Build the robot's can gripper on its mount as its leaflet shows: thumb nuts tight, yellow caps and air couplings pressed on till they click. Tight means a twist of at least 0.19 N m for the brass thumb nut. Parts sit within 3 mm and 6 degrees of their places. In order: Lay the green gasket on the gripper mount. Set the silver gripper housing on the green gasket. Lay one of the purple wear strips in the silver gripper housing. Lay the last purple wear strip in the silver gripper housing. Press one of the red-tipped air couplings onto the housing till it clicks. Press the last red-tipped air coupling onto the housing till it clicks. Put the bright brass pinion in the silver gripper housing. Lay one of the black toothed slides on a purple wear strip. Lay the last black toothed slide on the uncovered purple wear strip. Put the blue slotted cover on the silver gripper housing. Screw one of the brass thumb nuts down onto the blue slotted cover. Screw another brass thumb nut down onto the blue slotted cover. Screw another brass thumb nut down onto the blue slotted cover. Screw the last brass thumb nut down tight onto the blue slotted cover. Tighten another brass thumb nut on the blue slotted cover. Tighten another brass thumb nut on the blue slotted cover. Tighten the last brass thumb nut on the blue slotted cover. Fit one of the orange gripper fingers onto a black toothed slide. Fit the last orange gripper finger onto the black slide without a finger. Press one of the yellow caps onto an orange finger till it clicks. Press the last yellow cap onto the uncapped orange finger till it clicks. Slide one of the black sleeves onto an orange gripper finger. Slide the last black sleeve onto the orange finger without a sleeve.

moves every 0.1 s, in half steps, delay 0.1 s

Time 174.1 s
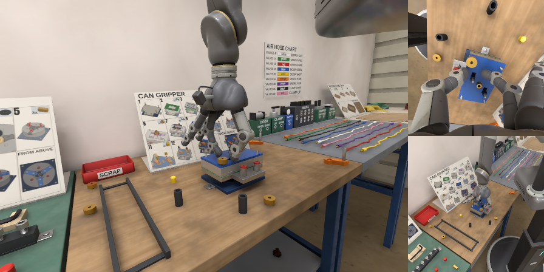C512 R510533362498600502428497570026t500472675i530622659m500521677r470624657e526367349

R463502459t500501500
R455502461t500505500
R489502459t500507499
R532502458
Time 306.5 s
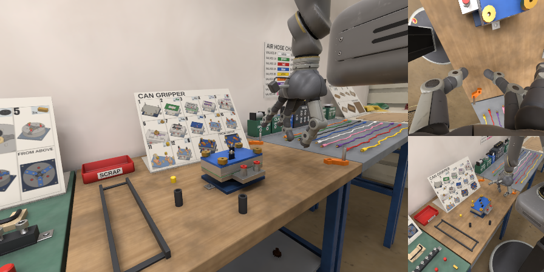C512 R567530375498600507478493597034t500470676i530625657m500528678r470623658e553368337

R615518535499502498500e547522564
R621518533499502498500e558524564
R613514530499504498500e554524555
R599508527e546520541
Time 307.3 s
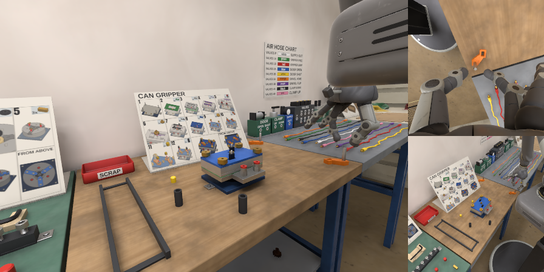C512 R608535386499600505480495598034t500470676i530625657m500528678r470623658e571378359

hold
hold
R500500500
R500502500t500504500m500495499
R500510500
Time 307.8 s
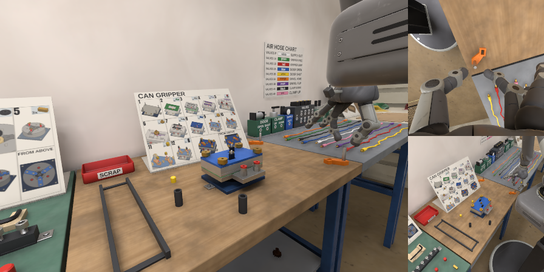C512 R608535386499600505480494598034t500470676i530625657m500528678r470623658e571378359

R500522500500502500500t500504500m500495500
R498530501t500505498i500498502m500491497r500500499
R498534501t500500501i500501500m500499500r500501498
R498536501t500506498i500497503m500491497r500500499
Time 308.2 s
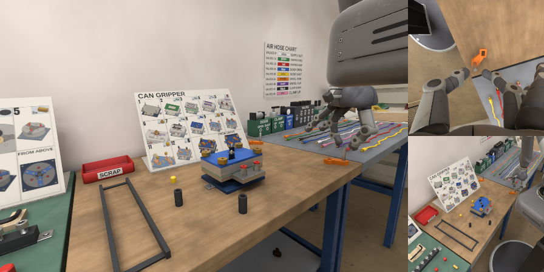C512 R608540387499600505481495598021t500475675i530624657m500520677r470621660e574382364

R500534500t500498501i500500499m500503502r500504496
R500524500t500500501r500505496
R500514500t500498501i500504496r500508493
R500506500i500505496r500505496
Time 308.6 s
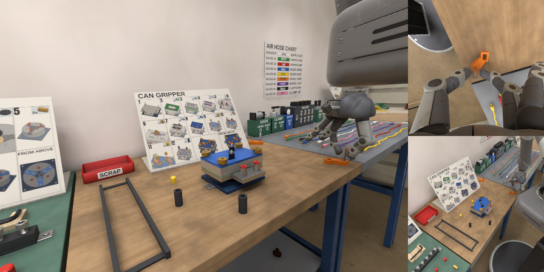C512 R608546387499600505481495598021t500476675i530620661m500520678r470619662e577385367

R500504500m500501500r500503497
hold
Ri500501499
hold
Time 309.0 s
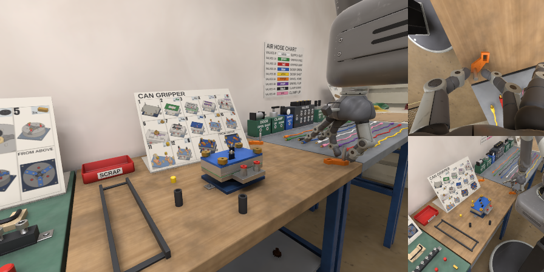C512 R608548387499600505481495598024t500475676i530625657m500522678r470624657e579385368

hold
Rt500505500m500495500
hold
Rt500505500m500495500
Rt500505500m500494500
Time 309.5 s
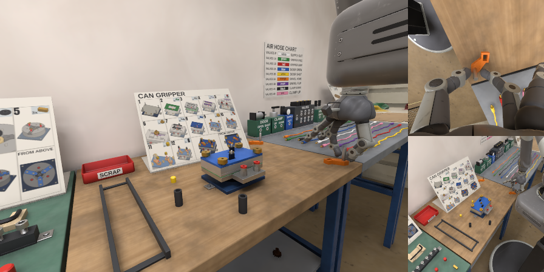C512 R608548387499600505481494598018t500478676i530625657m500519678r470625657e579385368

Rt500505500m500495500
Rt500505500m500494500
Rt500505500m500494500
Rt500504498i500499501m500493497r500499501
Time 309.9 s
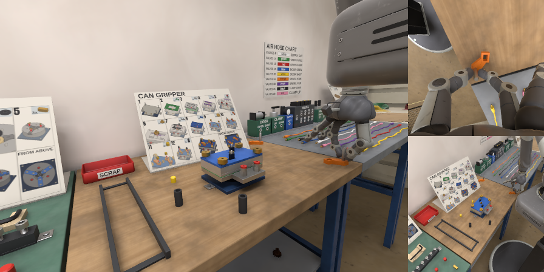C512 R608548387499600505481494598007t500483676i530625657m500513679r470625657e579385368

Rt500510495i500496504m500483491r500494505
Rt500517492i500493506m500474486r500493506
Rt500518491i500491507m500473485r500492506
Rt500518492i500491507m500472486r500492506
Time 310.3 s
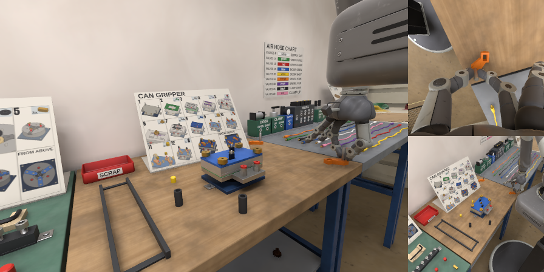C512 R608548387499600505481494598004t500484675i530618662m500512678r470619661e579385368

Ri500494505r500492506
Ri500497502r500492505
Rr500492505
Ri500498501r500492505
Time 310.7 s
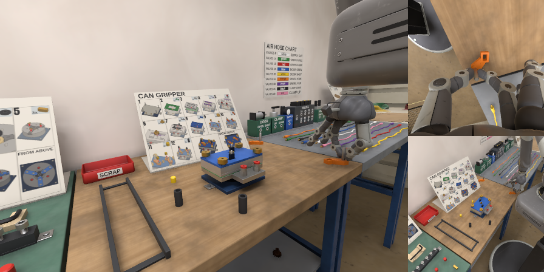C512 R608548387499600505481494598003t500485675i530609670m500512678r470609668e579385368

Ri500497502r500492505
Ri500496502r500492505
Rr500493504
R499496498
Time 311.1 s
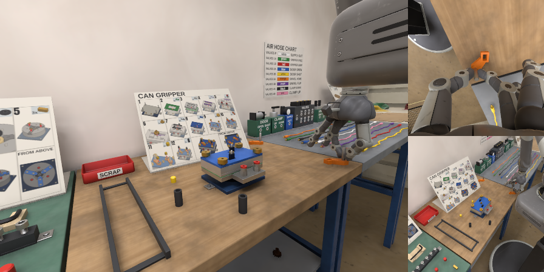C512 R608548387499600505481494598003t500485675i530605672m500512678r470600674e579385368

R499482498i500496502r500498501
R497468499i500495502
R477456497500496500500
R452448495500494500500i500495502m500472485r500499500
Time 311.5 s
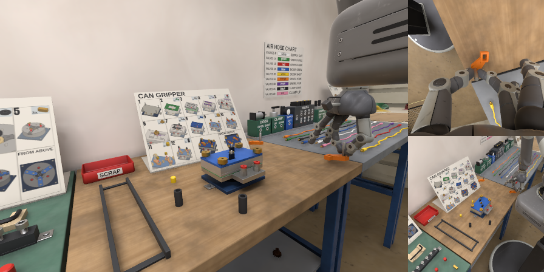C512 R607543386499600506481494598003t500485675i530600674m500512678r470597676e577383365

R423446492500492500500i500495502
R399448489500488500500e440456428
R382454488498486501500r500498500e457456425
R375460488498486501500e469464428
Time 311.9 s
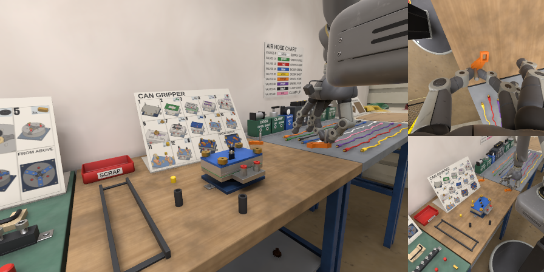C512 R588531384499600506473494596003t500485675i530595676m500512678r470596676e565373351

R374468491500486500500e473472438
R372472492500486500500e476480449
R373474489499486503500e474486455
R375476488499486503500e466492456
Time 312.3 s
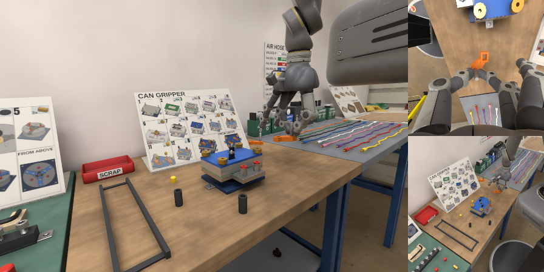C512 R560524382498600506463494593003t500485675i530595676m500512678r470594676e559366337

R379478491501486502500
R388484492500488500500
R409492491498490501500
R436498493499492503500
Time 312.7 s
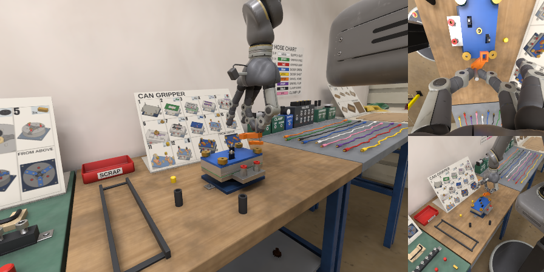C512 R535520380498600506454494588003t500485675i530595676m500512678r470594676e549366328

R463506496
R486512497
hold
R500502500
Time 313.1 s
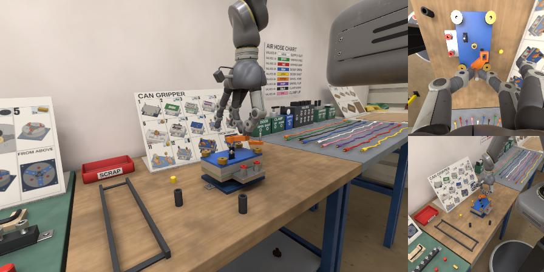C512 R528522379497600505451494587003t500485675i530595676m500512678r470594676e545368328

hold
hold
hold
R503504501502500504500
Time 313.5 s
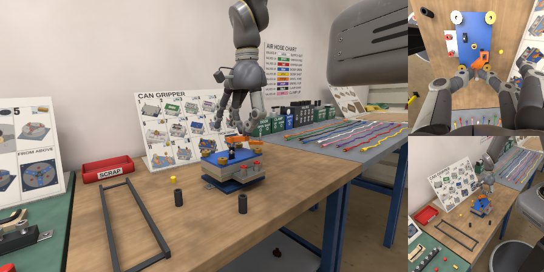C512 R528522379496600505452494587003t500485675i530595676m500512678r470594676e545368328

R504508500500502504500
R504510500500502504500
R503510501
R500510500
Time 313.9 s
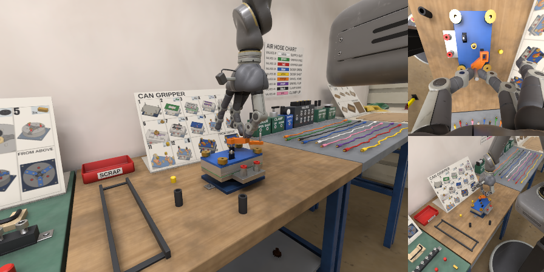C512 R528524379494600506453492588003t500485675i530595676m500512678r470594676e546368330

R499510498
R500510500
R502510499
R502508499
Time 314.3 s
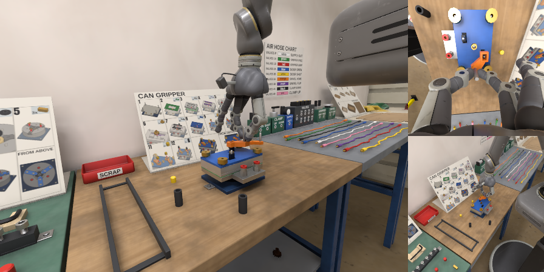C512 R528526379494600506453492588003t500485675i530595676m500512678r470594676e546369332

R500508500
hold
hold
hold
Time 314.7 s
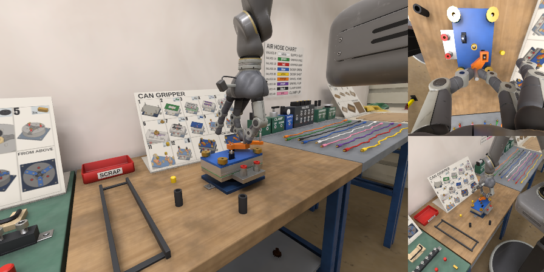C512 R528527379494600506453492588003t500485675i530595676m500512678r470594676e545370334

hold
R500502500
R500506500498502501500
R503508501
R503508501498500501500
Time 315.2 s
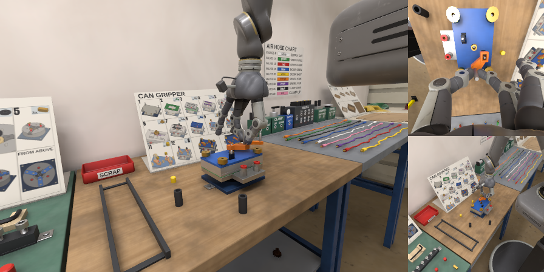C512 R528528379493600505453492588003t500485675i530595676m500512678r470594676e545370335

R500508500
R500508500
R500506500
hold
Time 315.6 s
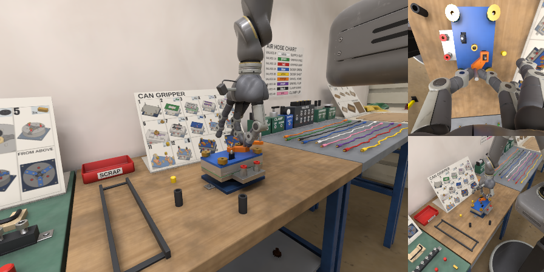C512 R529530379493600504453493588003t500485675i530595676m500511678r470594676e545371337

R500500500
hold
hold
hold
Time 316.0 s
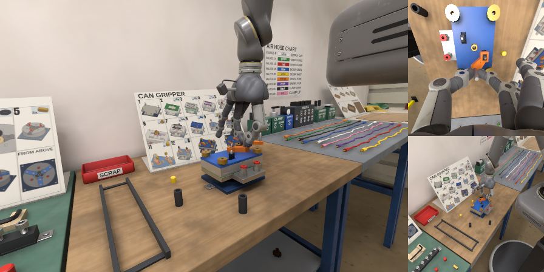C512 R529530379493600505453493588003t500485675i530595676m500511678r470594676e545371337

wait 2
R500498500t500509497m500485494
Rt500500499m500499500
Rt500499500m500501500
Rt500497500m500502500
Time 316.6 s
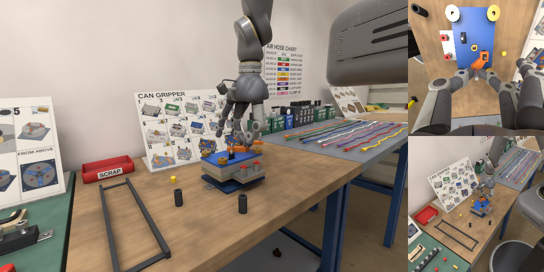C512 R528530379493600504453493588006t500483675i530595676m500513678r470594676e545371337

Rt500497500m500503499
Rt500494500i500509496m500507499r500509496
Rt500494500i500519490m500507500r500519490
Rt500497500i500520488
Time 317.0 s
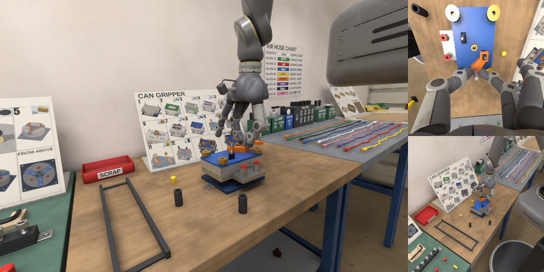C512 R528530379493600504453493588015t500479675i530599674m500517677r470599674e545371337

R500498500t500497500i500516489m500504500r500516489
R500486500i500512490m500502500r500513490
R502474499i500509493r500511492
R502462499i500506495
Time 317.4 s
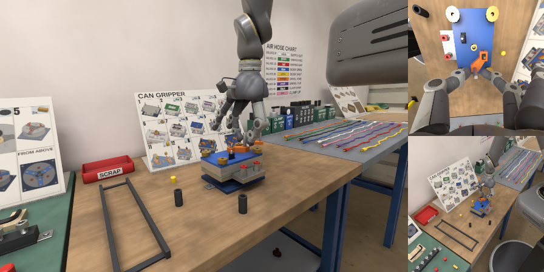C512 R528527379493600505453493588023t500476676i530620661m500522678r470619661e546371335

R504456505r500503498
R521468524499502498500i500501499
R542488547499504498500
R560502568500508500500
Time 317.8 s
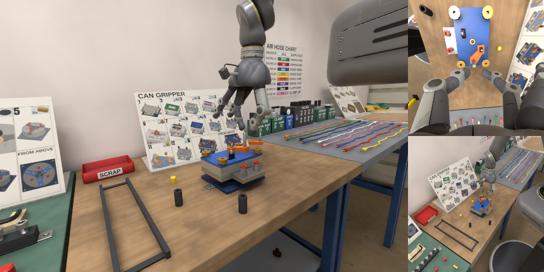C512 R532520382494600505454493588023t500475676i530624657m500522678r470624657e549367330

R568508582500508500500
R575508588500508500500
R577506593499508498500
R576506596500508500500
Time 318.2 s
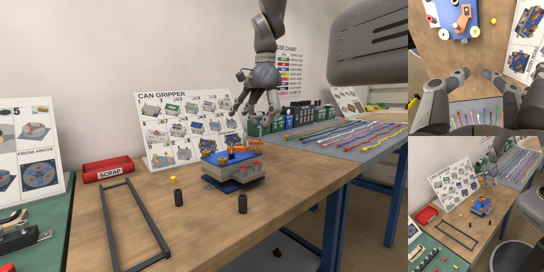C512 R547521401494600505459493591023t500475676i530624657m500522678r470624657e553370341

R572508595502506499500
R561512591e509538557
R547516589
R533520591502494499500
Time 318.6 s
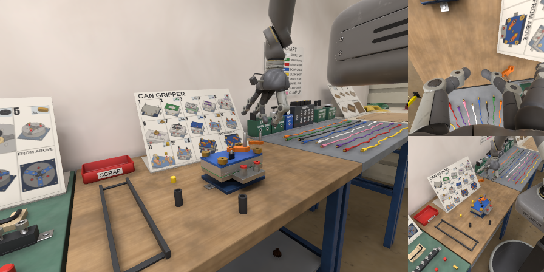C512 R561524421495600504462494592023t500475676i530624657m500522678r470624657e557378355

R523524593501488497500
R512532597503480497500
R499538603503474497500
R491534591503476497500
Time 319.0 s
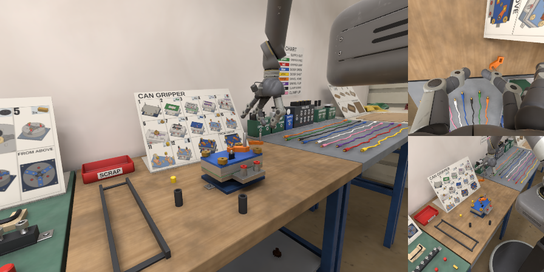C512 R565530442496600504452495587023t500475676i530624657m500522678r470624657e559390368

R490524574502480499500
R492514551503484501500
R495508533504490500500
R496504517
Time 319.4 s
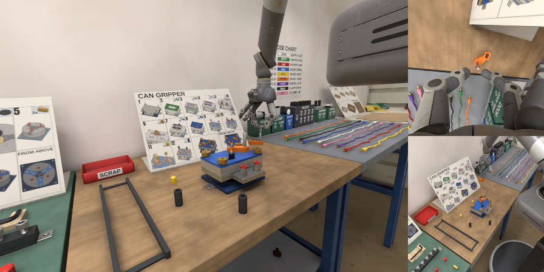C512 R564535457496600504440495580023t500475676i530624657m500522678r470624657e560404378

hold
R499500498500500500500
hold
R500500500
hold
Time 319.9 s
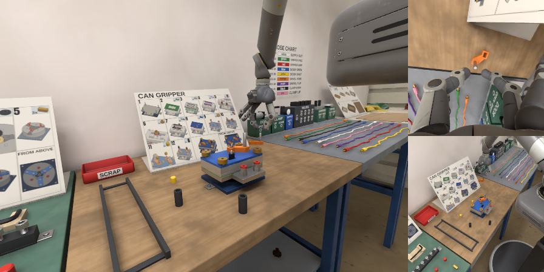C512 R564535458497600504439494579023t500475676i530624657m500522678r470624657e560405379

R500508500
R500518500
R500528500
R500534500
R499536498502500499500
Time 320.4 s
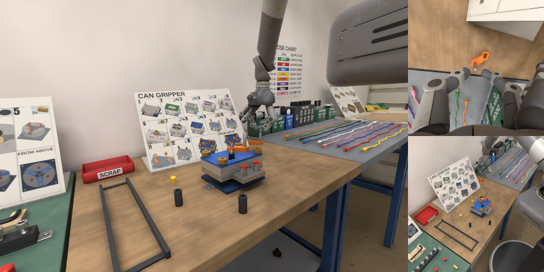C512 R564539458497600504439495579023t500475676i530624657m500522678r470624657e560407380

R497532499
R499526498e492516506
R500516500
R500510500
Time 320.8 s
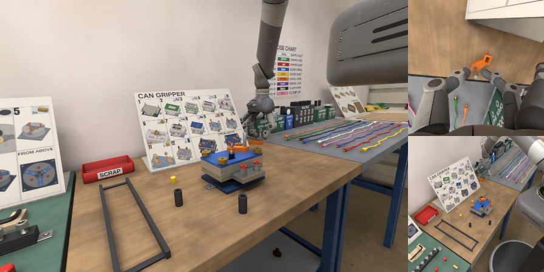C512 R563546458497600505439494579023t500475676i530624657m500522678r470624657e559412382

R501506502
hold
hold
hold
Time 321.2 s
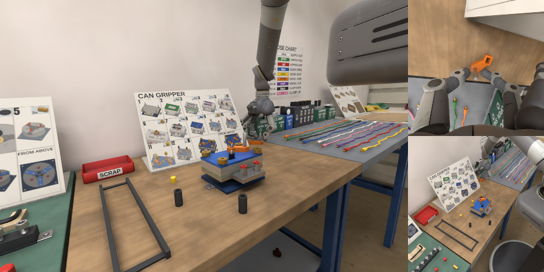C512 R563548458497600505439494579023t500475676i530624657m500522678r470624657e559413383

Rt500504500m500496500
hold
Rt500504500m500496500
Rt500504500m500496500
Rt500504500m500496500
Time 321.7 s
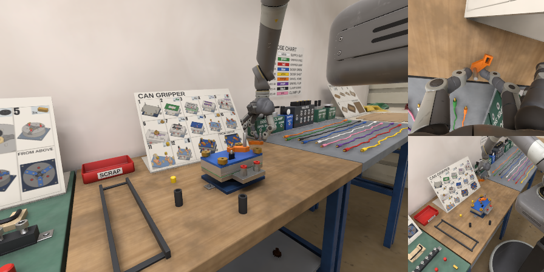C512 R563547458497600505439494579016t500479675i530624657m500518678r470624657e559413383

Rt500504500m500496500
Rt500504500m500496500
Rt500504500m500496500
Rt500499500m500495500
Rt500505498i500498502m500491496r500499501
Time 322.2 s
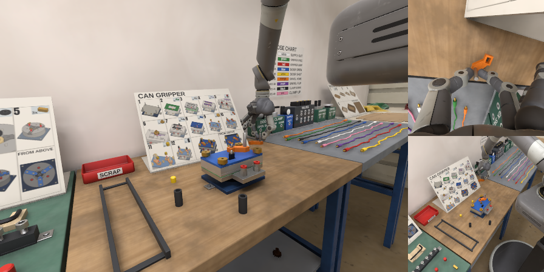C512 R563547458497600505439494579007t500483676i530624657m500514678r470624657e559412383

Rt500512495i500493506m500481491r500496504
Rt500519491m500474485r500492507
R500500500i500492506m500475487r500491507
Rt500518492i500492506m500474487r500492506
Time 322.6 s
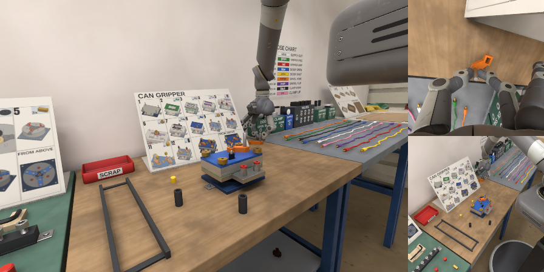C512 R563548458497600505439494579003t500484675i530618662m500511677r470619662e559413383

Ri500492506r500492506
Ri500492505r500492505
Ri500492505r500492505
Ri500492505r500495503
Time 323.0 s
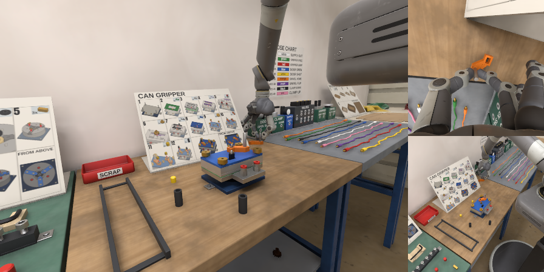C512 R563548458497600505439494579003t500485675i530610668m500511677r470610669e559413383

Ri500492505r500494503
Ri500492504
Ri500495502r500495503
R500494500i500497501r500495502
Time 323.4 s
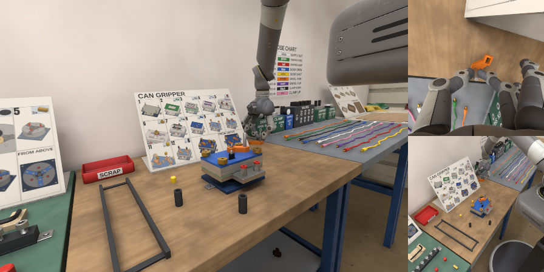C512 R563548458497600505439494579003t500485675i530600674m500511677r470602673e559413383

R500480500i500497501
R501464491500506500500
R498452475498522501500m500474486r500497501
R493444453496542500500
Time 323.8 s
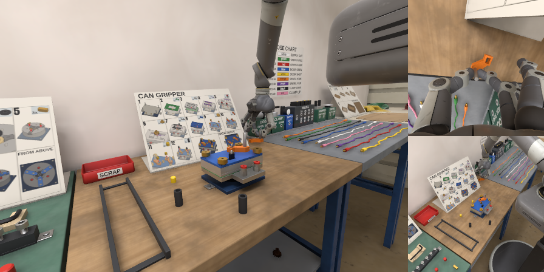C512 R563544458497600505440494580003t500485675i530596676m500511677r470597675e559409381

R485440426496564500500
R474444409496578500500
R463452405496584500500
R454464409496584500500e428460424
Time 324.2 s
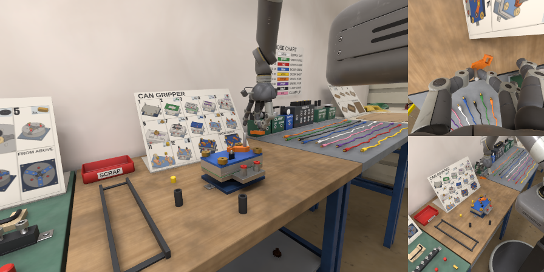C512 R560531443498600504481496598003t500485675i530595676m500511677r470595676e551395369

R442474412496586500500e423472422
R431480410495586498500
R422484410495586498500
R417488409497586499500
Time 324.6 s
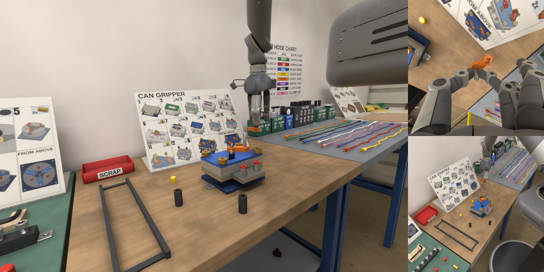C512 R548525423500600502545498589003t500485675i530595676m500511677r470595676e536387352

R415488410497586499500
R418486411497584497500
R422484414497582497500
R423486411497582499500e441512395
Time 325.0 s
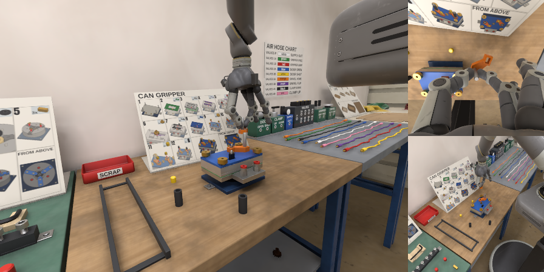C512 R529522404502600500590498543003t500485675i530595676m500511677r470595676e521386331

R428488409499582498500
R434492407498584496500
R444498405498584496500
R457504410498578496500
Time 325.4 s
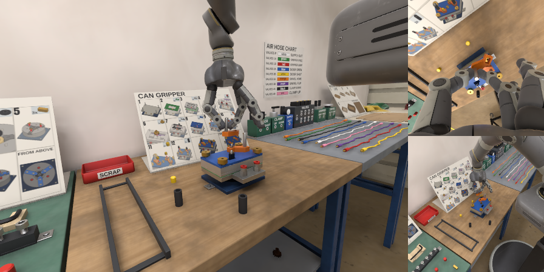C512 R513519384503600498598497481003t500485675i530595676m500511677r470595676e510389307

R470506419501568497500
R480510439499554498500
R492514466499530498500
R500516489499510498500
